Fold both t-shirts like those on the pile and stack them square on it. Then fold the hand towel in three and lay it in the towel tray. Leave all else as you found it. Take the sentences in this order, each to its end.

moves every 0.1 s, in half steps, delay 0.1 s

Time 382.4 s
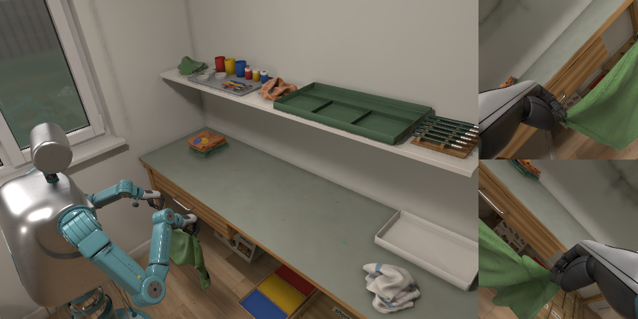C531 R426754517506600506568492573000t516545622i521557625m503553623e402732427 L373762574507600505421509439000t513450620i522450623m505444625e281740566

B489499500
B490499500
B492500500
B494500500
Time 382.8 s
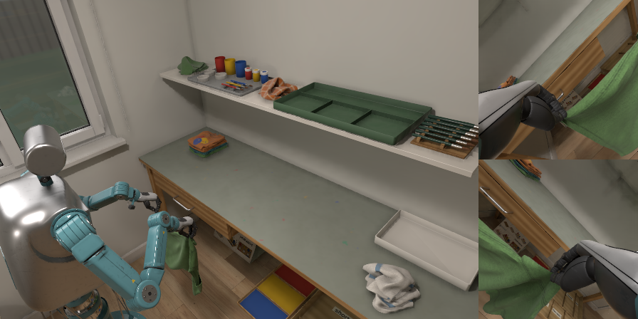C531 R422754513506600506568491573000t516545622i521557625m503553623e399732424 L369762570507600505421509439000t513450620i522450623m505444625e278740562

B496500500
hold
hold
hold
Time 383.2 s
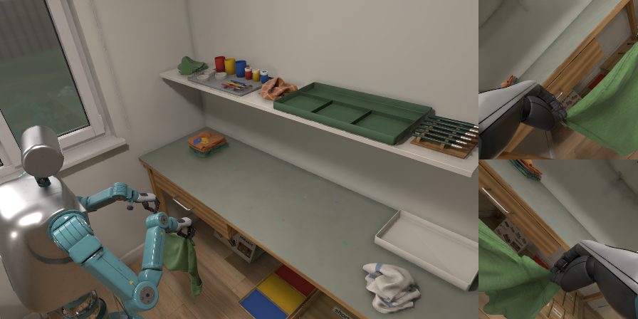C531 R421754512506600506568491573000t516545622i521557625m503553623e397732422 L368762569507600505421509439000t513450620i522450623m505444625e276740561

hold
hold
hold
hold
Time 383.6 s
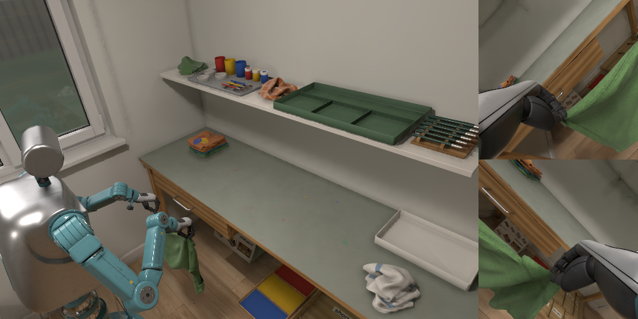C531 R421754513506600506568492573000t516545622i521557625m503553623e398732423 L368762569507600505421509439000t513450620i522450623m505444625e276740561

hold
hold
hold
hold
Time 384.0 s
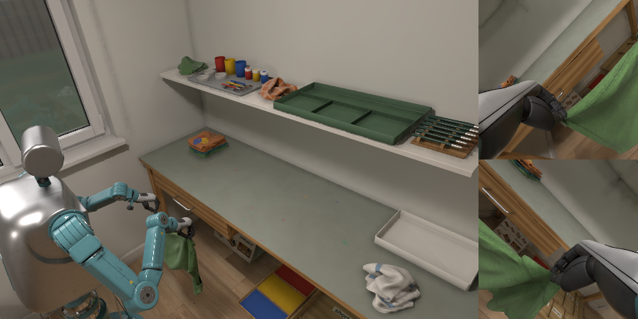C531 R421754513506600506568492573000t516545622i521557625m503553623e398732423 L368762569507600505421509439000t513450620i522450623m505444625e276740561

hold
hold
hold
hold
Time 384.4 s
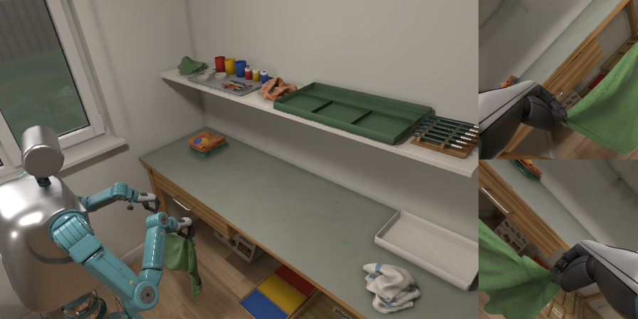C531 R421754513506600506568492573000t516545622i521557625m503553623e398732423 L368762569507600505421509439000t513450620i522450623m505444625e276740561

hold
hold
hold
hold
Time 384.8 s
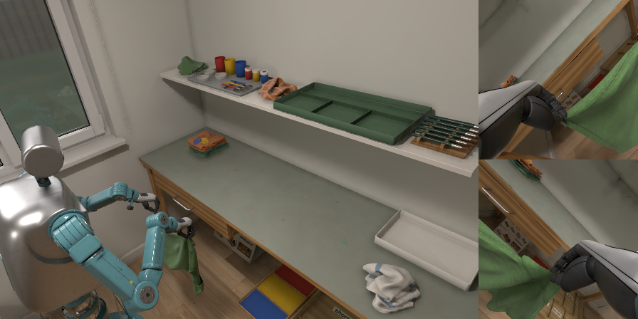C531 R421754513506600506568492573000t516545622i521557625m503553623e398732423 L368762569507600505421509439000t513450620i522450623m505444625e276740561

hold
hold
hold
hold
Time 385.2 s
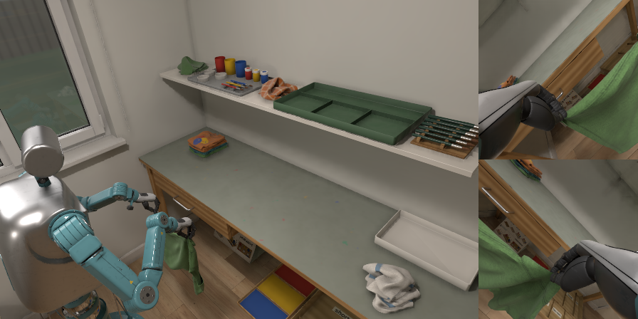C531 R421754513506600506568492573000t516545622i521557625m503553623e398732423 L368762569507600505421509439000t513450620i522450623m505444625e276740561

hold
hold
hold
hold
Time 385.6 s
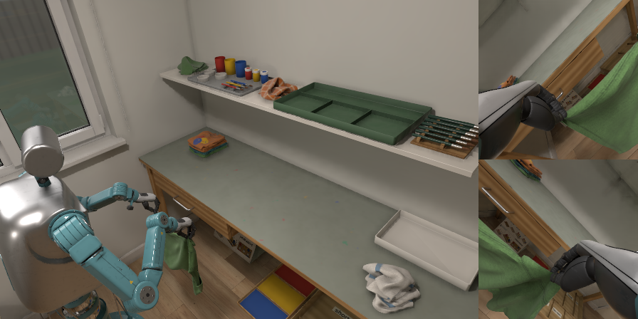C531 R421754513506600506568492573000t516545622i521557625m503553623e398732423 L368762569507600505421509439000t513450620i522450623m505444625e276740561

hold
hold
hold
hold
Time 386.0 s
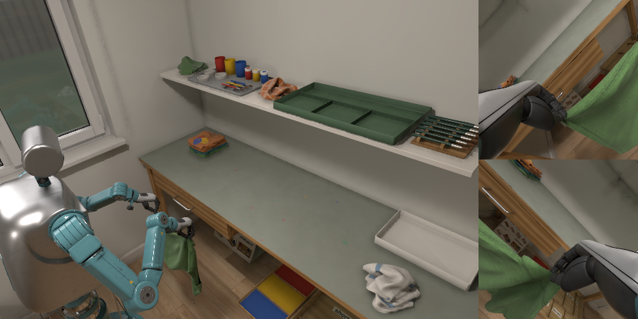C531 R421754513506600506568492573000t516545622i521557625m503553623e398732423 L368762569507600505421509439000t513450620i522450623m505444625e276740561

hold
R503480505502500498500 L501482504502500498500
R504458509505500495500 L504460509503500496500
R507434516508500491500 L509440516503500494500
R506420520510500492500 L510428520505500493500
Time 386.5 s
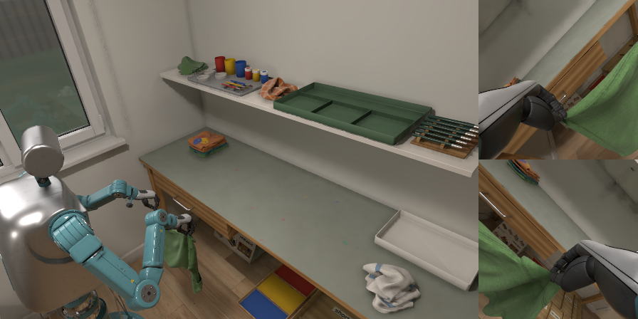C531 R421748514508599509568488572000t516545622i521557625m503553623e399732424 L368757571509599507421511439000t513450620i522450623m505444625e277740562

R510414522510500490500 L512422523507500493500
R511414525510500490500 L514420521505500493500
R514414523510500490500 L514418521505500493500
R514412521510500490500 L512414521506500491500
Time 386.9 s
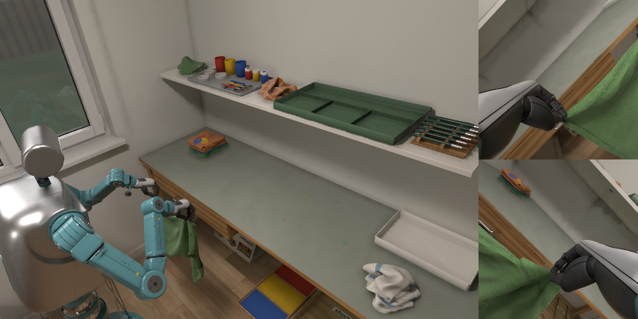C531 R424730519515597516567478571000t516545622i521557625m503553623e404729432 L371740575514598511422518440000t513450620i522450623m505443625e283736566

R515414519512500490500 L512414521508500491500e539470530
R513416519512500490500 L514414521507500493500e541466530
R513414519510500490500 L514416521507500493500e544464527
R515408519510500490500 L517418520506500491500e542464523
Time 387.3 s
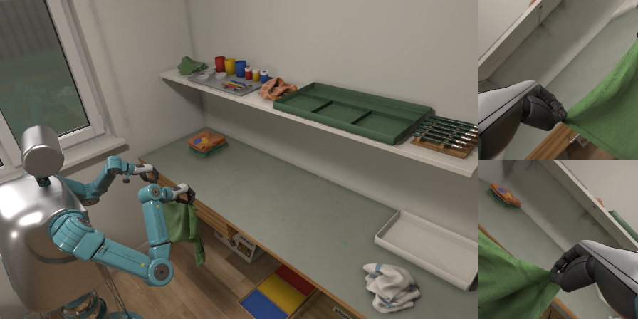C531 R427712523522594524565467569000t516545622i521557625m503553623e409724441 L374722580520597516423525441000t513449620i522450623m505443625e292730572

R514408521512500490500 L514422521506500491500
R510412520512500490500 L512426521505500493500
R507426516510500492500 L511436518505500493500
R506446509505500493500 L508450512
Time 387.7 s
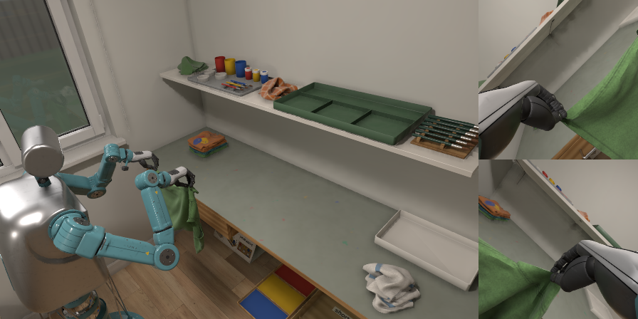C531 R430693528529590531562457566000t516545622i521557625m503553623e415716451 L377706585525595520425532442000t513449620i522450623m505443625e300723576

R503470505 L505472507503500496500
R502490502502500498500 L502490502
hold
hold
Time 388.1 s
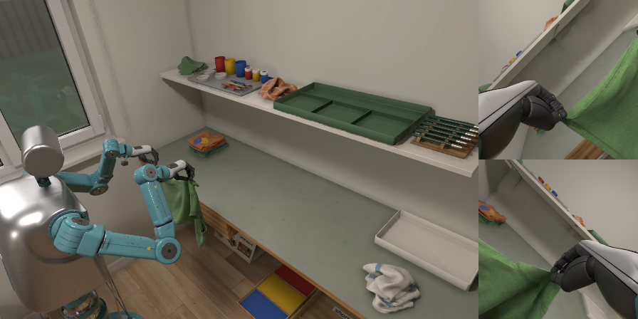C531 R431687529531589533561455565000t516545622i521557625m503553623e417712454 L378701586527594521426534443000t513449620i522450623m505443625e303719578

L500500500
hold
hold
hold
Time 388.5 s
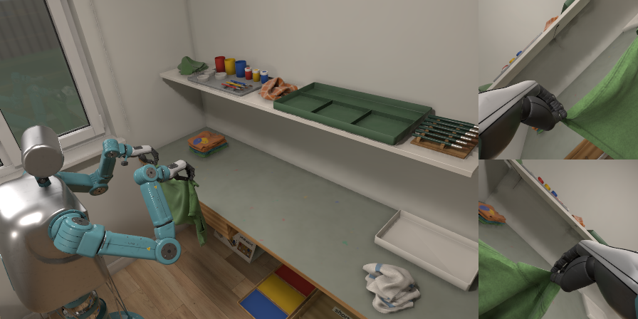C531 R431687529531589534561454565000t516545622i521557625m503553623e417712454 L378701586527594521426535443000t513449620i522450623m505443625e303719578

hold
B502500500
B503500500
B504500500
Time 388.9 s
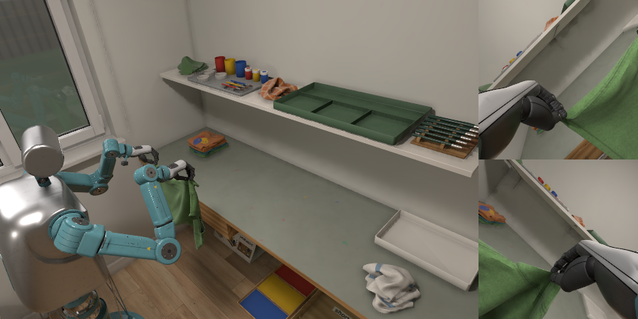C531 R431687529531589534561454565000t516545622i521557625m503553623e417712454 L378700586527594521426535443000t513449620i522450623m505443625e303719578

B505501500
B505501500
B506501500
B508500500
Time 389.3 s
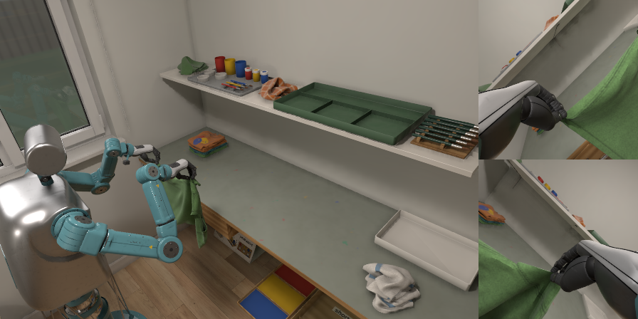C531 R432687531531589533561454565000t516545622i521557625m503553623e418712456 L380701588527594521426535442000t513449620i522450623m505443625e305719580

B509500500
B509501500
B510501500
B511501500
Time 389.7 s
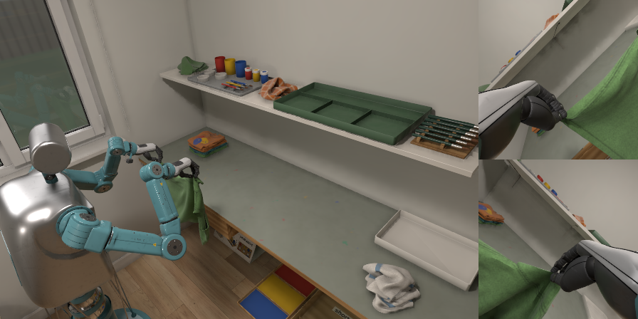C531 R435687534531589533561454565000t516545622i521557625m503553623e421712458 L383701591527594521426535443000t513449620i522450623m505443625e307719582

B511501500
B512501500
B513501501
B514501501
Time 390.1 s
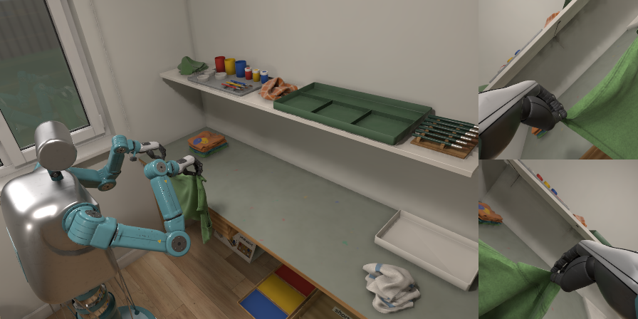C531 R439687538531589534561454565000t516545622i521557625m503553623e424712462 L386701594527594521426535442000t513449620i522450623m505443625e311719586

B514501500
B514501500
B515501500
B516502500
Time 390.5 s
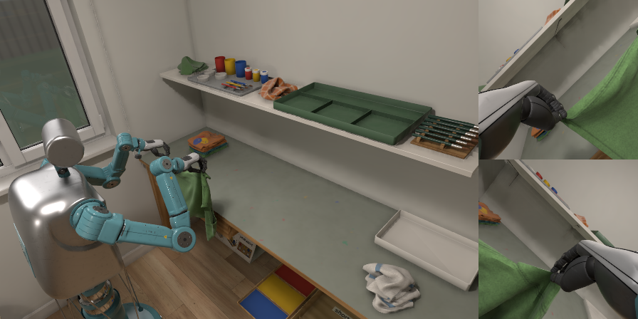C531 R443687543531589534561454565000t516545622i521557625m503553623e428712467 L390701599527594521426535442000t513449620i522450623m505443625e315719591

B516502500
B516501500
B516501500
B516501500
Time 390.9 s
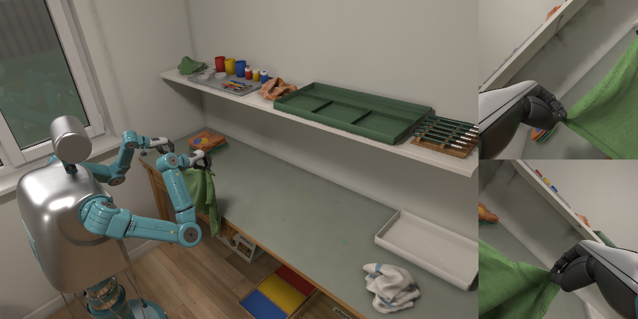C531 R448687548531589534561454565000t516545622i521557625m503553623e433712472 L395701605527594521426535442000t513449620i522450623m505443625e320719596

B517501500
B517502501
B517502501
B517501500
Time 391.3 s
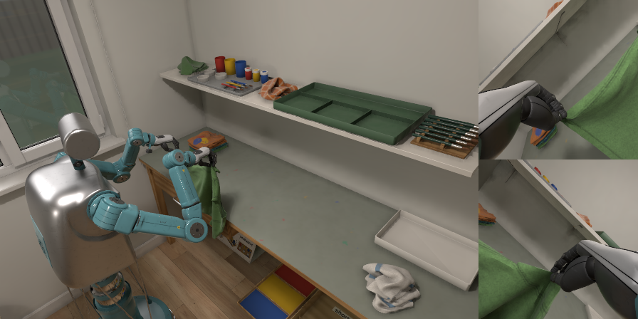C531 R453687554531589534561454565000t516545622i521557625m503553623e438712478 L400701610527594521426534442000t513449620i522450623m505443625e325719602

B516501500
B516501500
B516502500
B516502500
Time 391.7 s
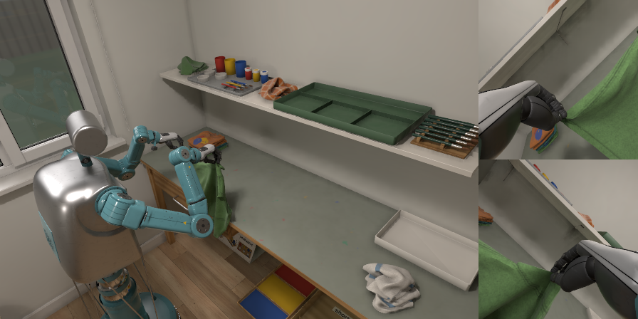C531 R458687559531589534561454565000t516545622i521557625m503553623e443712483 L405701616527594521426535442000t513449620i522450623m505443625e330719607

B516501500
B515501500
B515501500
B514501500
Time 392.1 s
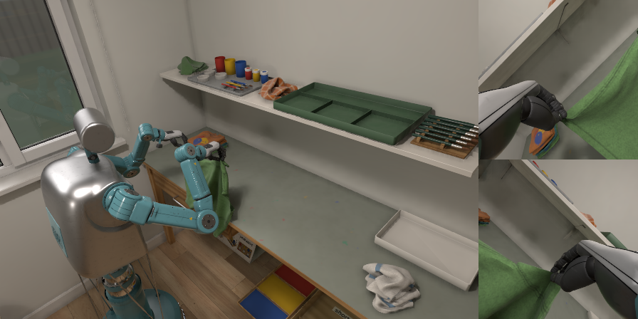C531 R462687564531589534561454565000t516545622i521557625m503553623e448712489 L409701620527594521426534442000t513449620i522450623m505443625e334719612

B514501501
B513501501
B512501500
B512501500
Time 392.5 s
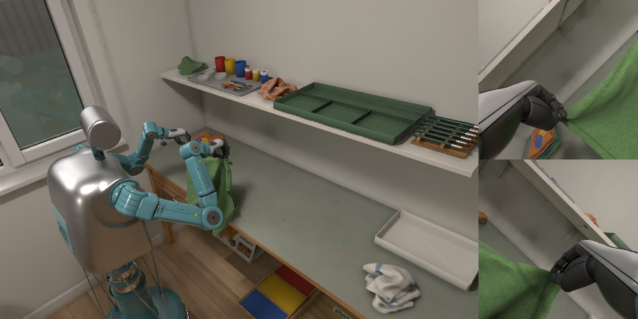C531 R467687569531589534561454565000t516545622i521557625m503553623e452712493 L414701626527594521426534442000t513449620i522450623m505443625e338719617

B511501500
R500500500 B510501500
B509501500
B509501500
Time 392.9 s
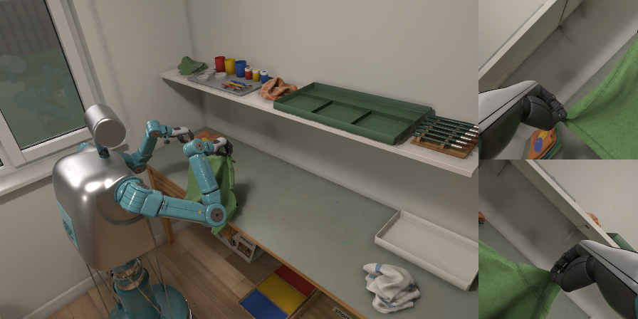C531 R469687572531589534561454565000t516545622i521557625m503553623e456712497 L417701629527594521426534442000t513449620i522450623m505443625e342719620

B508501500
B507501500
B506500500
B505500500
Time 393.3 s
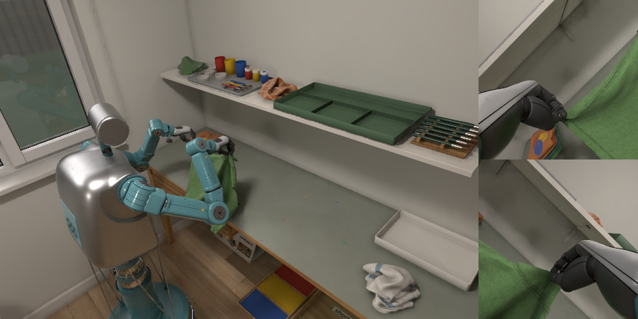C531 R472687575531589534561454565000t516545622i521557625m503553623e458712500 L419701632527594521426535442000t513449620i522450623m505443625e344719623

B504500500
B503500500
hold
B501500500
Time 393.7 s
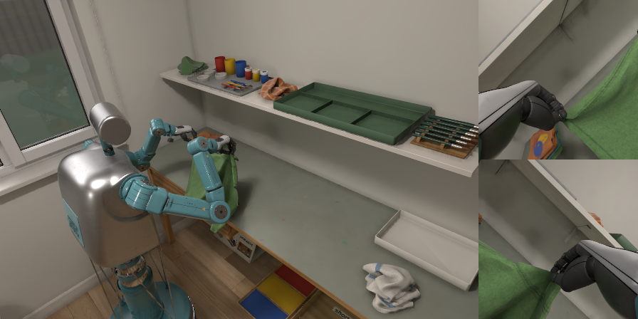C531 R473687576531589534561454565000t516545622i521557625m503553623e459712501 L420701633527594521426535442000t513449620i522450623m505443625e345719624

hold
hold
hold
hold
hold
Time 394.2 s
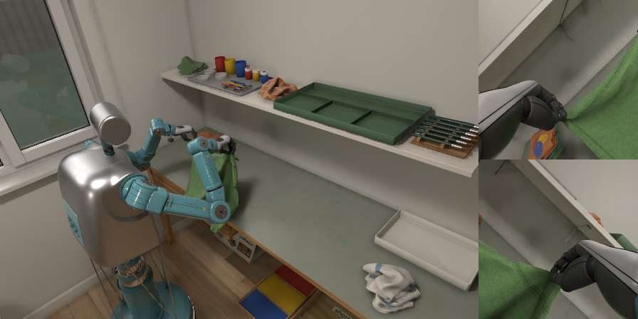C531 R473687576531589534561454565000t516545622i521557625m503553623e459712501 L421701633527594521426535442000t513449620i522450623m505443625e346719625

hold
hold
hold
hold
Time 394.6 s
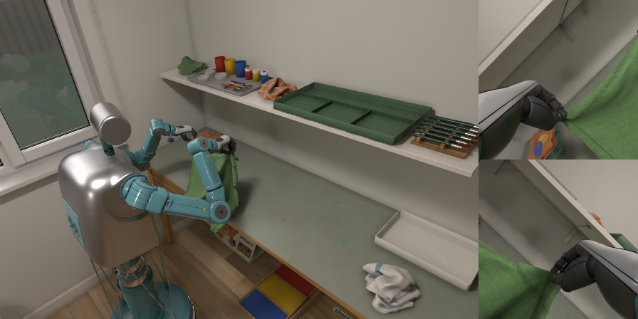C531 R473687576531589534561454565000t516545622i521557625m503553623e459712501 L421701633527594521426535442000t513449620i522450623m505443625e346719625

hold
hold
hold
hold
R511506514498500502500 L508506512500500502500
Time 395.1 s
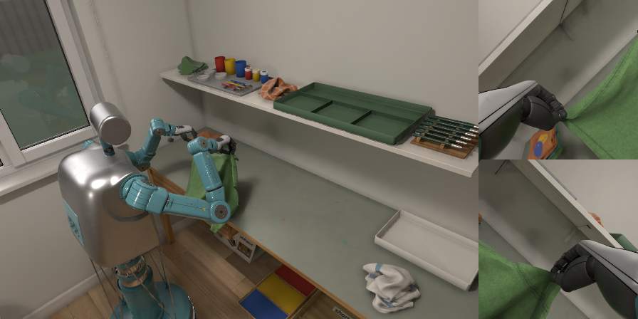C531 R473687576531589534561454565000t516545622i521557625m503553623e459712501 L421701633527594521426535442000t513449620i522450623m505443625e346719625

R526514534497502504500 L517512526497500504500
R539526550495502505500 L527520538495500507500
R548534558495502505500 L534526543495500507500
R552536559495504505500 L535532548495500507500
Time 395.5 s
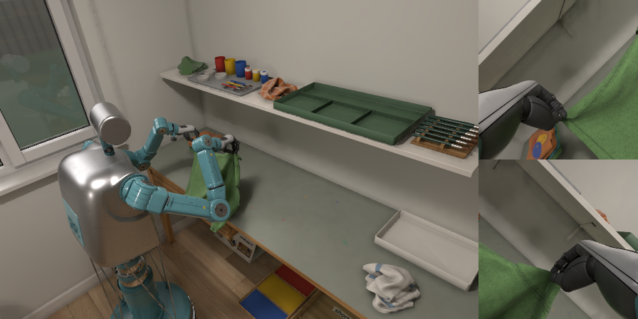C531 R478690582529591531562458566000t516545622i521557625m503553623e459712504 L424703637524595519425531441000t513449620i522450623m505443625e346718625

R550536557493504505500 L533538549493500507500
R545540554493502505500 L532540547492500509500
R541546551495502505500 L532540543495500507500
R540550547497504506500 L531542541497500506500
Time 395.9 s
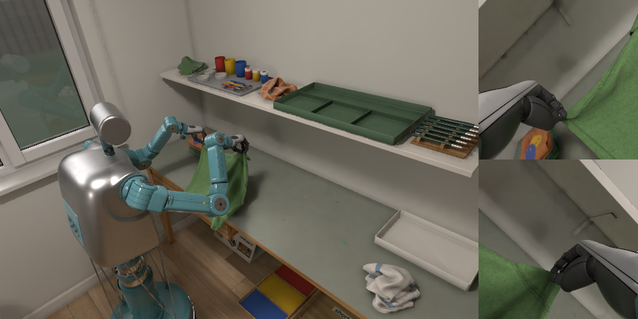C531 R488698594526593525565464566000t516545622i521557625m503553623e458710510 L431711647518597514423523440000t513448620i522450623m505443625e348716626

R536554544497502504500 L525546538497500504500
R532558543498502502500 L522548535497500504500
R530560545498502502500 L520550534
R528566544498502502500 L520554534500500502500
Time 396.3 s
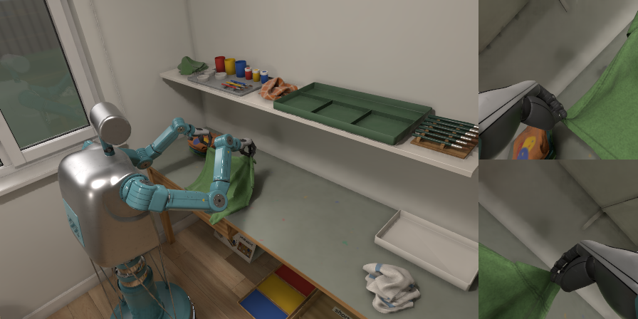C531 R496710603523595522568468566000t516545622i521557625m503553623e456710516 L436720655514598511423518439000t513448620i522450623m505443626e350716625

R526570542500502502500 L518560534498500502500
R523574541500502502500 L519562530497500504500
R517574536497502504500 L517562528
R515562527 L514552523500500502500
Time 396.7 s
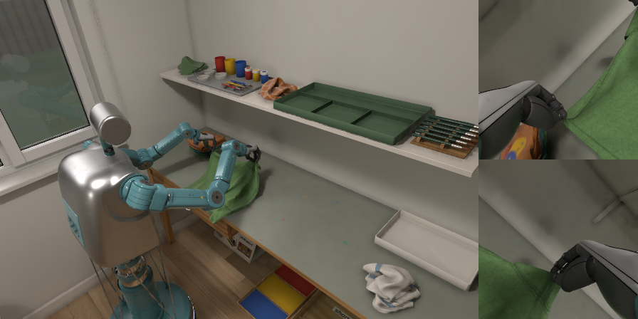C531 R501724612521596520570471566000t516545622i521557625m503553623e452710521 L440733662512599509422515439000t513448620i522450623m505443626e351716624

R513546519500502500500 L509540518
R506524509 L506520509500500500500
R502508502
hold
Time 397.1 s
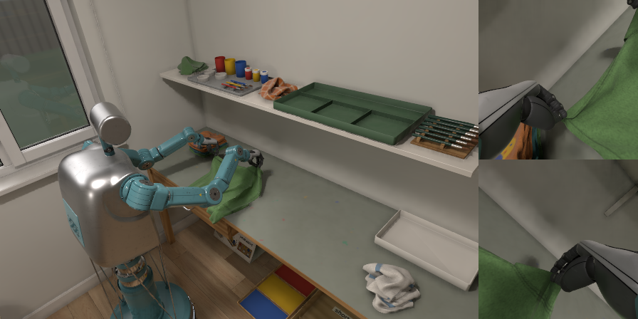C531 R504734617520596519571472565000t516545622i521557625m503553623e450709525 L443741666511599509422514439000t513448620i522450623m505443626e352716623

hold
hold
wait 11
R506516503 L499514504498500502500
R511532506 L500528508495500503500
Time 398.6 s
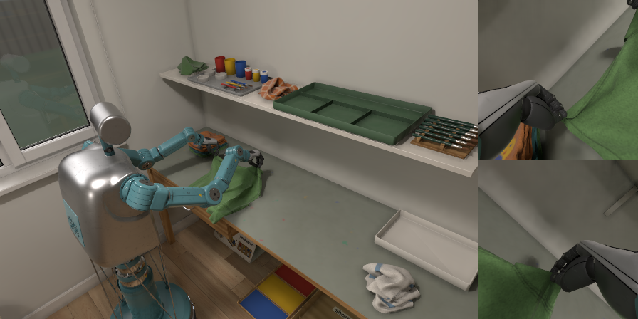C531 R504735617521596519571472565000t516545622i521557625m503553623e450710525 L443741666511599509422514439000t513448620i522450623m505443626e352716623

R515542509500500502500 L502534513495500503500
R513538509 L502530513497500504500
R507524504 L500518508
hold
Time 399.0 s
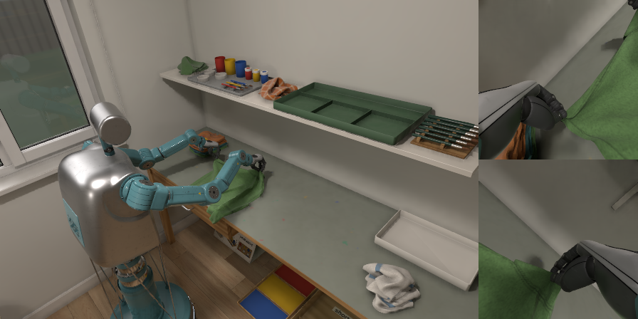C531 R507743618519596518571473565000t516545622i521557625m503553623e448709528 L443748668508599506421510439000t513448620i522450623m505443626e354715623

hold
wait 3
B502500500
B503501500
B505501500
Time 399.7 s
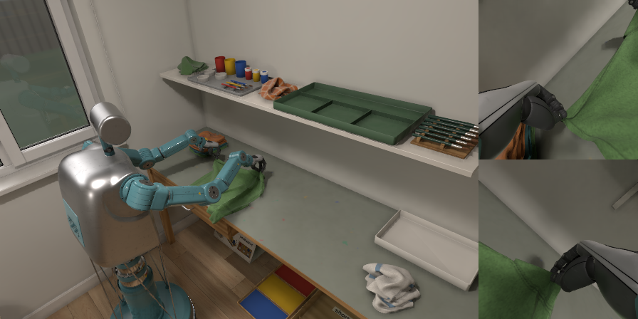C531 R507743618520596519571473565000t516545622i521557625m503553623e448709528 L443748668508599506422510439000t513448620i522450623m505443626e354715623

B506501500
B507501500
B509502500
B510502500
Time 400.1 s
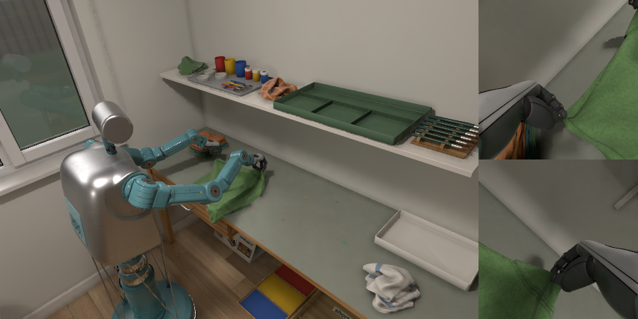C531 R509743620520596519571473565000t516545622i521557625m503553623e450709530 L444748671508599506422510439000t513448620i522450623m505443626e356715625

B511502500
B512503499
B513503499
B514503500
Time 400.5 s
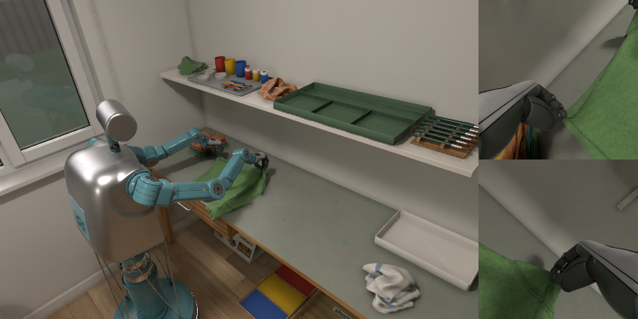C531 R512743624520596519571473565000t516545622i521557625m503553623e453709534 L448748675508599506421510439000t513448620i522450623m505443626e359715629

B515503500
B515503500
B516503500
B516503500
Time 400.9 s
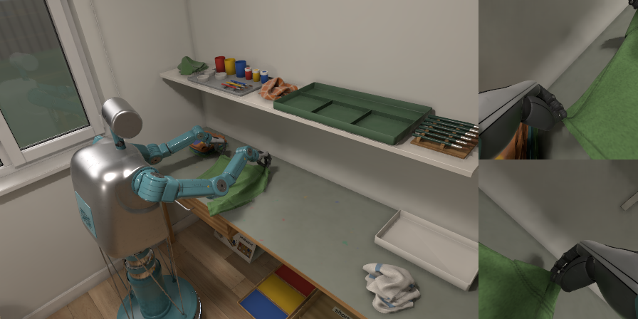C531 R515743630520596519571473565000t516545622i521557625m503553623e457709539 L451748680508599506421510439000t513448620i522450623m505443626e363715635

B516503499
B515503499
B515503500
B515503500
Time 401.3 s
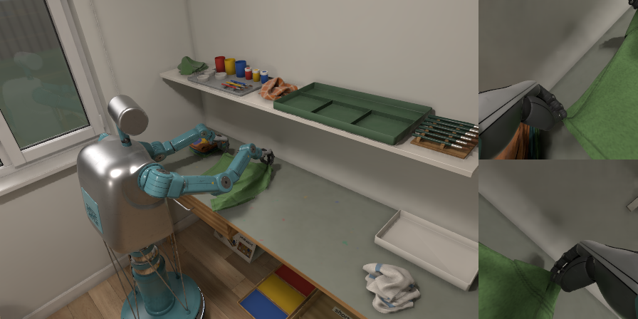C531 R520743635520596518571473565000t516545622i521557625m503553623e461709545 L456748686508599506421510439000t513448620i522450623m505443626e367715640

B515503500
B514503500
B514503500
B513503500
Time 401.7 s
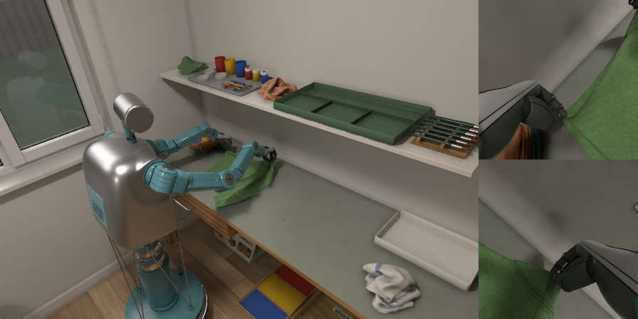C531 R524743641520596518571473565000t516545622i521557625m503553623e465709550 L460748691508599506421510439000t513448620i522450623m505443626e371715646

B511502500
B510502499
B509502499
B508501500
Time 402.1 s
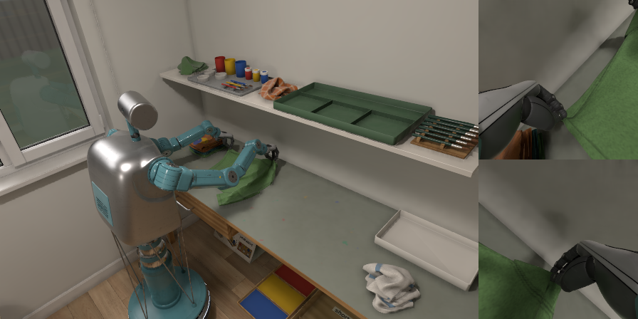C531 R527743645520596518571473565000t516545622i521557625m503553623e468709555 L463748695508599506421510439000t513448620i522450623m505443626e374715650

B506501500
L500500498 B505501500
B504501500
hold
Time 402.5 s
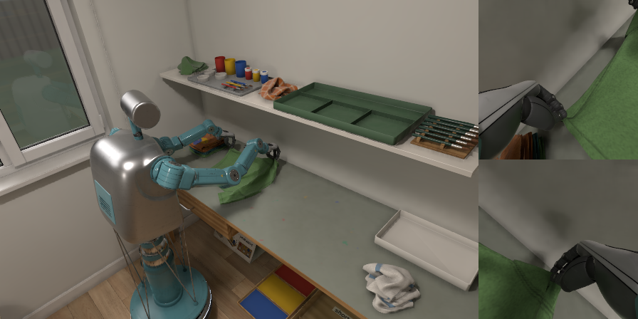C531 R529743647520596518571473565000t516545622i521557625m503553623e470709557 L465748698508599506421510439000t513448620i522450623m505443626e376715653

hold
hold
hold
hold
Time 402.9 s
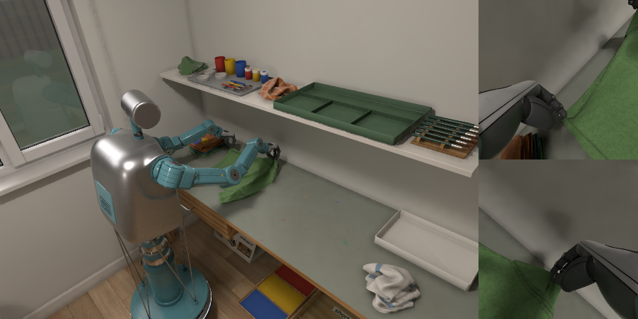C531 R529743647520596518571473565000t516545622i521557625m503553623e470709557 L465748698508599506421510439000t513448620i522450623m505443626e376715653

hold
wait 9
R506502503505500495500 L502504502
R509504506511500488500 L503510505500500502500
R511508508516500481500 L505514505
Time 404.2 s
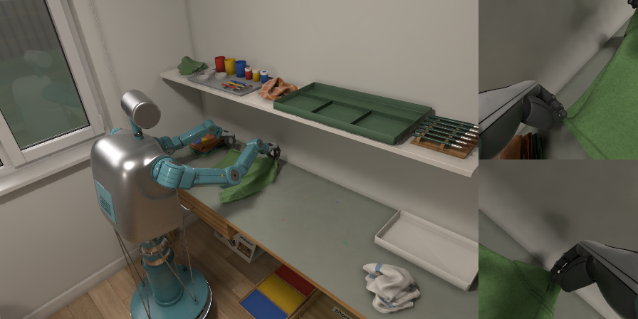C531 R530743648522595521570470564000t516545622i521557625m503553623e470709557 L465749698508599506421510439000t513448620i522450623m505443626e376715653

R509512508521500478500 L507518507497500504500
R505518505523500474500 L506520509
R501520504523500476500 L508518510498500502500
R498522502513500484500 L506520509
